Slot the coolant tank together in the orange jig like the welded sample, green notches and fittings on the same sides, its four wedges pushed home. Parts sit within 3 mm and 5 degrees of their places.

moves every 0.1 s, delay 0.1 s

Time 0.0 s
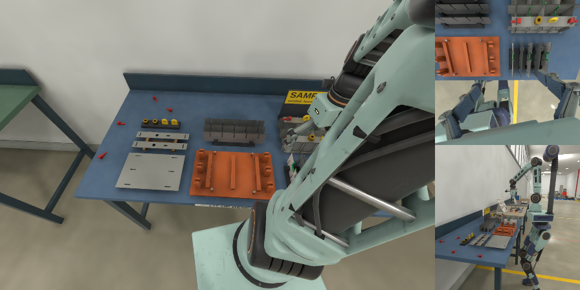C554 R573614336501600501598499519138e533498272

hold
B499501500
B496504498
B491508496
B486512495
B482516493
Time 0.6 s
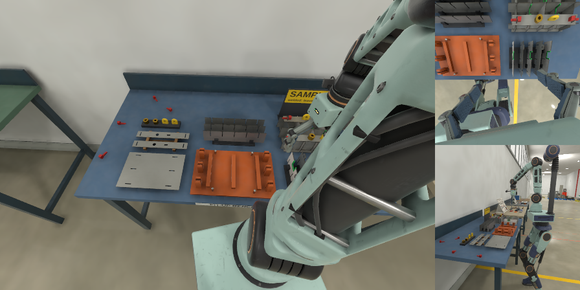C554 R573614336500600500598500519138e533498272

B478520491
B475524490
B472526489
B468529487
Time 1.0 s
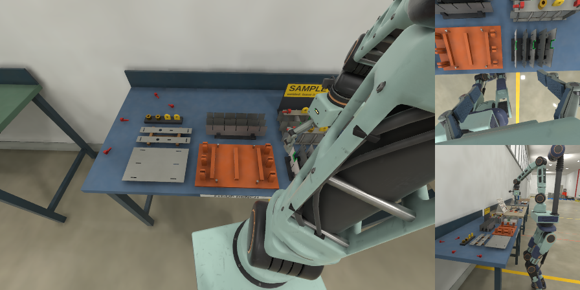C554 R573614336500600500598500519138e533498272

B465532485
B463534485
B462536484
B460537484
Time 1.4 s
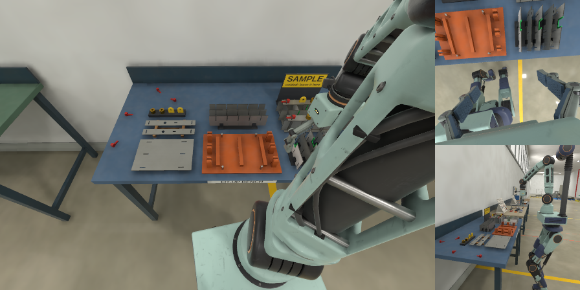C554 R573614336500600501598499519138e533498272

B459538484
B458539483
B459538483
B459537483
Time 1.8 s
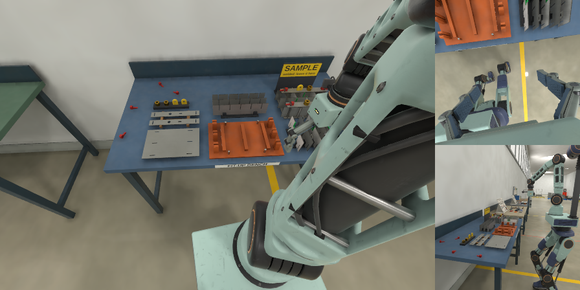C554 R573614336500600501598499519138e533498273

B460537484
B461536484
B463535485
B465533485
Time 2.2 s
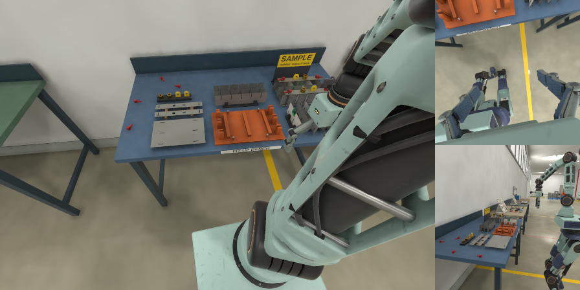C554 R573614336500600501598499519138e534498272

B467531486
B470527488
B472525489
B477521491
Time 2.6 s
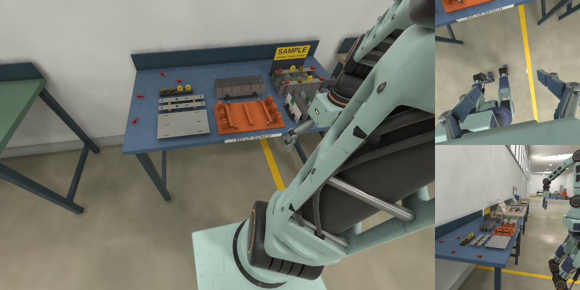C554 R573614336500600501598499519138e533498272

B480518492
B485514494
B488511495
B493507497
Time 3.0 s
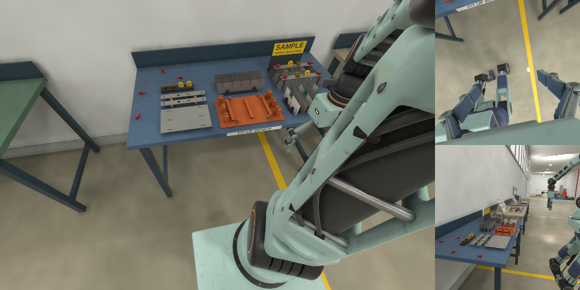C554 R573614336501600501598499519138e533498272

hold
hold
hold
hold
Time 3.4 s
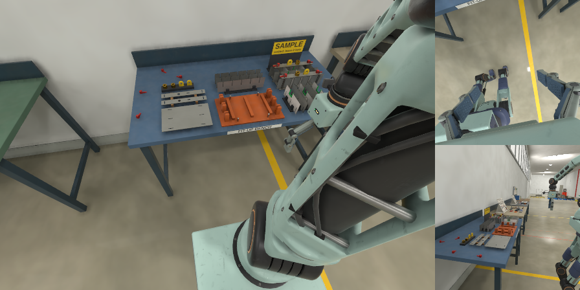C554 R573614336501600501598499519138e533498272

hold
R493505509502503500460
R485511519505506500460
R476518530509510499460
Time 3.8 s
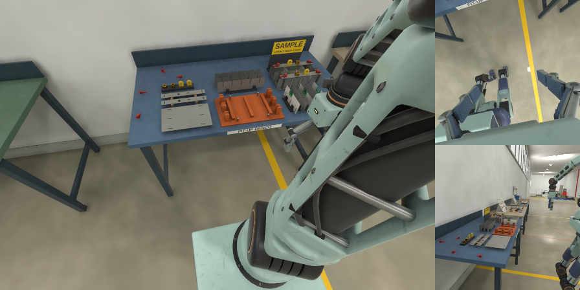C554 R572615337500600502598499518138e533498273

R471523538511513500460
R467525542511513501460
R465525543510513502460
R462524542511513504460
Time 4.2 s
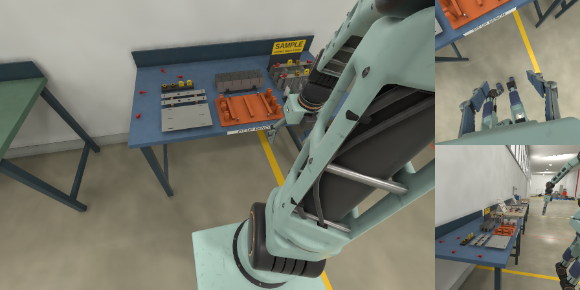C554 R560625353502599515600498500097e533499280

R460524539511513505460
R457523537511513505460
R454523535511513506460
R451522532512514507466
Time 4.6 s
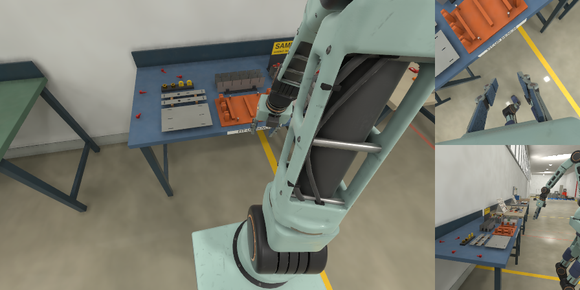C554 R541636372500595531597507478040e529503297

R449521530512514508500
R447519527512514510500
R447518524512515511500
R445517521513516513500
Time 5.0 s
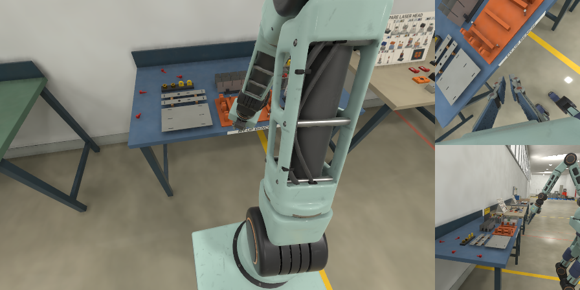C554 R518646385497588547589524461014e526509311

R442516519514517515500
R441514515516517518500
R440512511517517521500e494537544
R439510507518518526500
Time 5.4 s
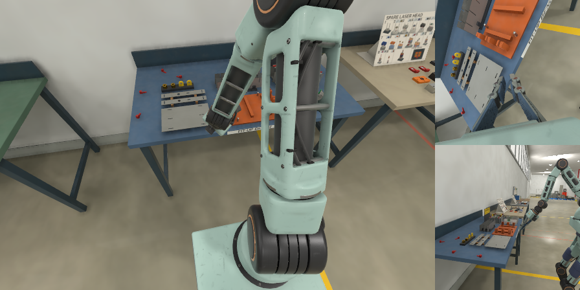C554 R496652392494577563571548449014e527518324

R437510505519518530500
R442511509519515530500
R450511513518512527500
R462510513514508522500
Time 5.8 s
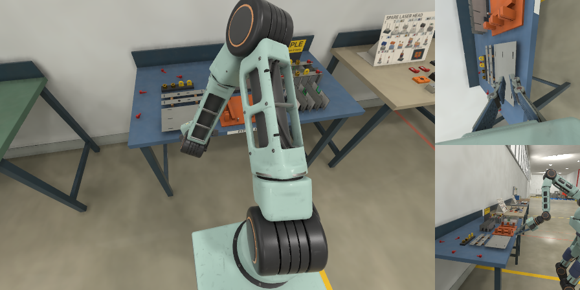C554 R471657395486554583531582452014e519541343

R475508510510504515500
R489503506505501507500
R497501502502500502500
hold
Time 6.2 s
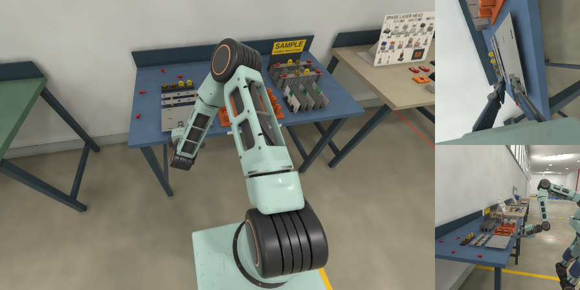C554 R459661399483537591507593463014e512558350

hold
hold
R499510501503500501500
R499520501506500502500
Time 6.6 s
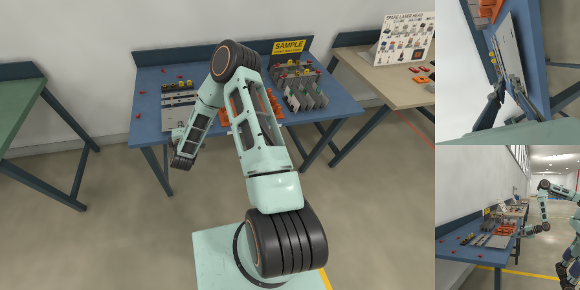C554 R459661400483537592507593464014e512559351

R498529501509500502500
R498530502510500502500
R499523504508500501500
R499513506504500501500
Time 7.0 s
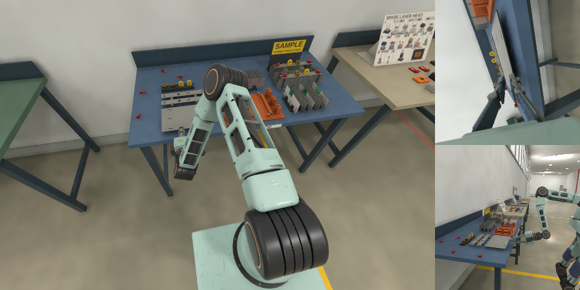C554 R459672400483525595504597475014e506576353

R498506509502500501500
R498502510
R498500510
R499500509
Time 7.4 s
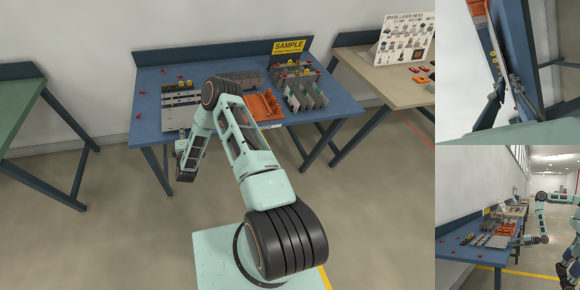C554 R458675404482520596503598480014e505582353

hold
R500500501
hold
R499500500500500500486
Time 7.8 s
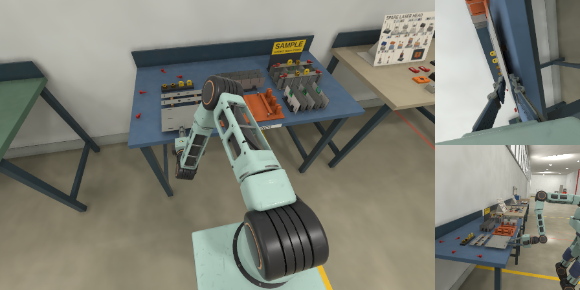C554 R458675406482521596503598480014e505582354

hold
hold
R500497500500500500500
hold
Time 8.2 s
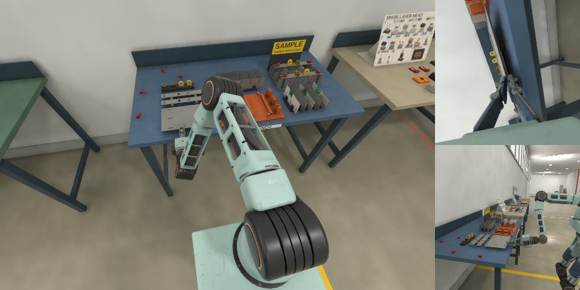C554 R458675406483521596503598480004e505582354

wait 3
R500500500
hold
hold
R500499499504500501500
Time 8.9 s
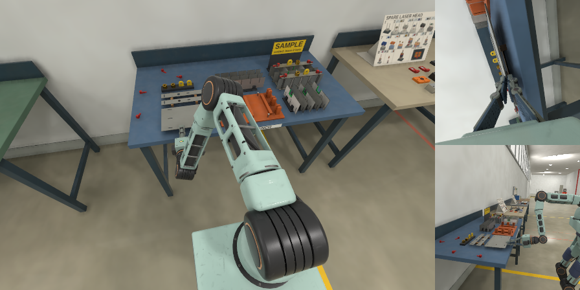C554 R458675406483520596503598480004e505582354

R501498496508500501500
R502500488508500501500
R504500478506500501500
R505500473505500501500
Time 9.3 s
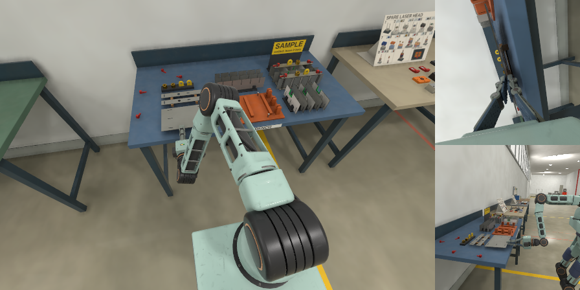C554 R458675404482510598502599490003e502588353

R505500473506500501500
R504500475506501501500
R504501476505501501500
R504502480504500501500e490513495
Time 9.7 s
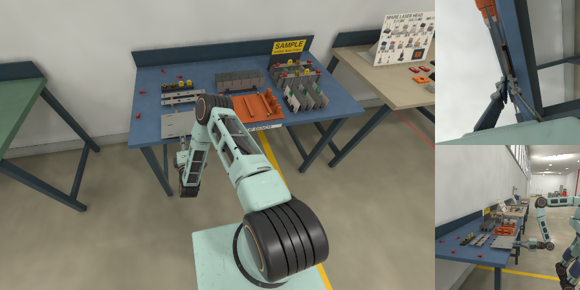C554 R460676393482502598500600498002e499595351

R504502483504500500500e474504489
R502500490e475501489
R500498497501500500510e489498495
R501498501501500500506
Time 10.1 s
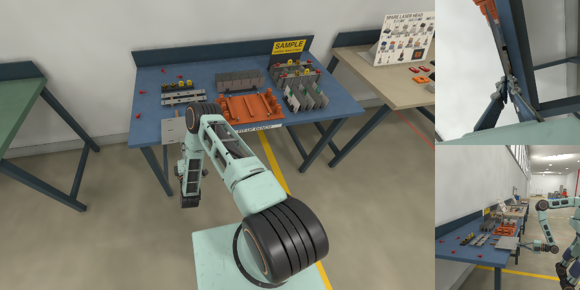C554 R461677386482498598499600502002e492598348

hold
hold
R500500501
R499500505
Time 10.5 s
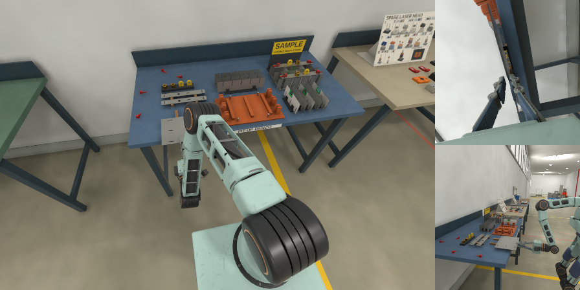C554 R461677386482498598499600502012e491598348

R498500510
R498499512
R498499512
R498500511
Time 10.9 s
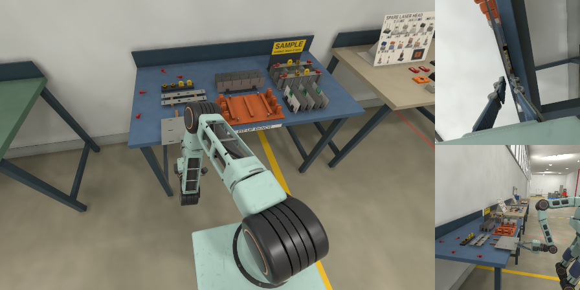C554 R461677389482498598499600502012e491597348

R499500509
R499500505
hold
R500499500
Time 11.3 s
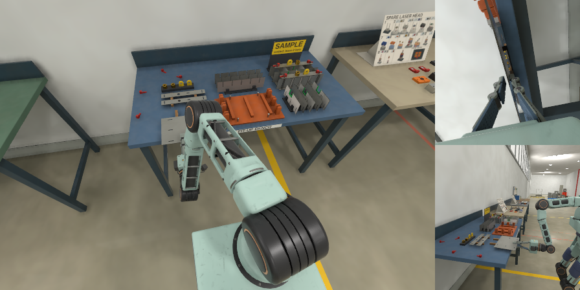C554 R460677393482497598499600503012e492597348

R500499500500500500488
hold
hold
hold
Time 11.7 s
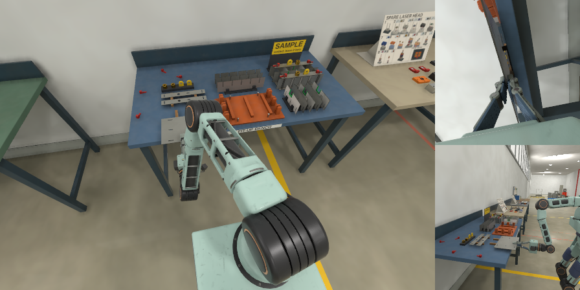C554 R460677393482498598500600502003e492596348

hold
hold
hold
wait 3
R500497499
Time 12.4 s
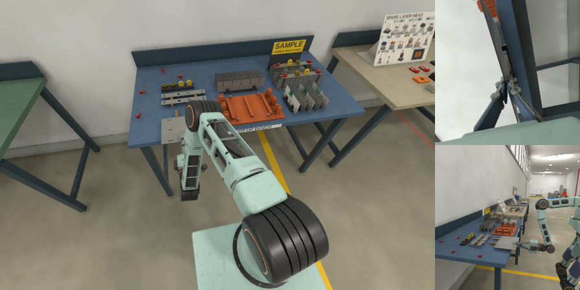C554 R460677393482498598499600502002e492596348

hold
hold
hold
R501486499
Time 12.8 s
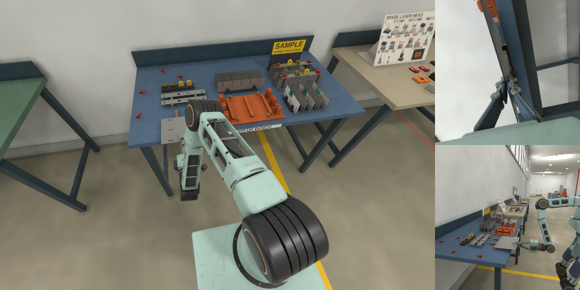C554 R460677393482499598500600501002e492596348

R501474500
R502464502
R506462504
R518468509
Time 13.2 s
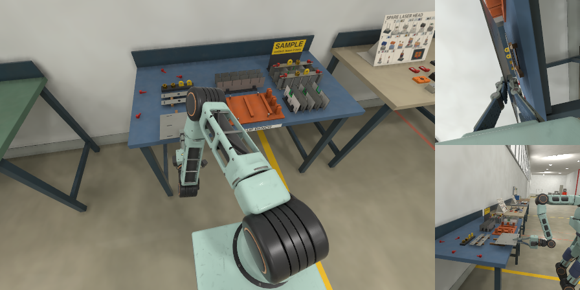C554 R461666393482501598499600499002e494586350

R532477515
R545488521
R550496524504501500500
R553498525e523501506
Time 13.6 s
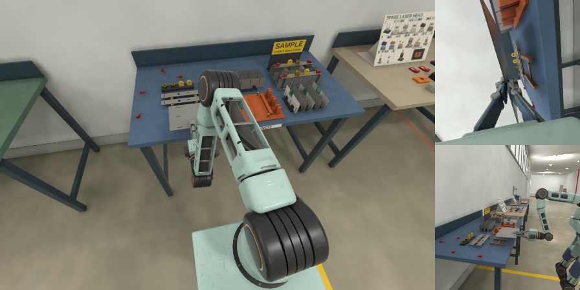C554 R476659400481500598499600500002e503576352

R553499524
R553498524
R553498524
R552498524
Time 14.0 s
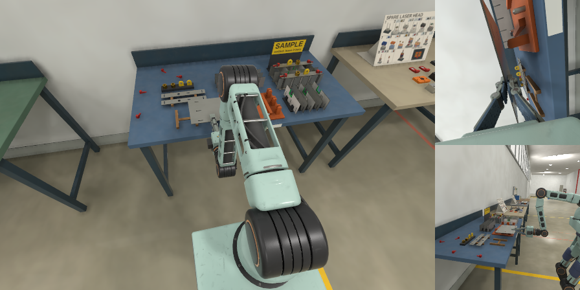C554 R499660411481499598499600500002e515574354

R553498524504501500500
R552498524e523509502
R553499524
R549498523
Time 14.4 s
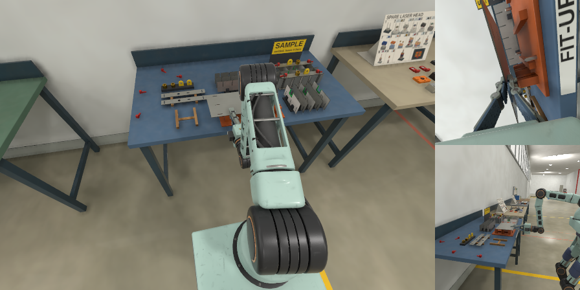C554 R523660421480498598498600501002e527573356

R547497522
R538498517
R525498510
R510497504
